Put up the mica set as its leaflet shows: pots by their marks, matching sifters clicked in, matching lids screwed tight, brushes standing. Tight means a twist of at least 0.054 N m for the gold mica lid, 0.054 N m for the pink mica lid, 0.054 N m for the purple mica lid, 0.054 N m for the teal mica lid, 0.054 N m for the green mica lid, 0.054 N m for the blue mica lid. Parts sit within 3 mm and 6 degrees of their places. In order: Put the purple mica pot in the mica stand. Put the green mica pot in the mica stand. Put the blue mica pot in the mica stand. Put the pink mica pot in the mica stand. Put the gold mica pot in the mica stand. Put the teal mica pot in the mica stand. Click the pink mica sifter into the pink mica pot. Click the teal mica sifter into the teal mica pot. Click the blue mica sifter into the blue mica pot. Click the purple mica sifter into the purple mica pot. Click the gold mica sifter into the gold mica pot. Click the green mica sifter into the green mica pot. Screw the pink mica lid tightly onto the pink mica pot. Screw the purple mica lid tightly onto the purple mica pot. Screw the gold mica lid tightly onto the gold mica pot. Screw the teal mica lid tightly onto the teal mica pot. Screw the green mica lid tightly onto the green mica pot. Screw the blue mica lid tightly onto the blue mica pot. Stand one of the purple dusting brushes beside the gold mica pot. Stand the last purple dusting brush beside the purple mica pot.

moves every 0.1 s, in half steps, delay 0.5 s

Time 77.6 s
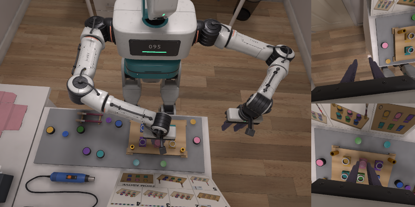C564 R517733315499600501400499505013e447653339 L599717327500600499400500504045e642662388

R500506500
R500504502
hold
hold
R500490500
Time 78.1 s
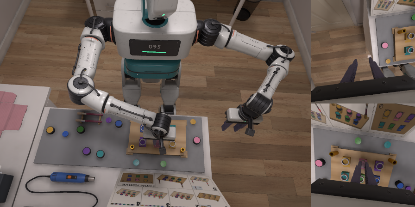C564 R517734314499600501400499505013e447654339 L599717327500600499400500504045e642662388

R498478500500500500528
R492474492
R477478482e489482502
R452488458
R429496436
R417502427
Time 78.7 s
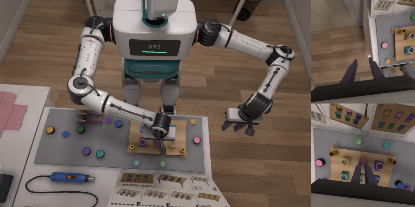C564 R517732314500600501400499505013e447653339 L599717327500600499400500504045e642662388

R418506429
R433524445
R455540463500500502500
R478546480e502516499
R494538492
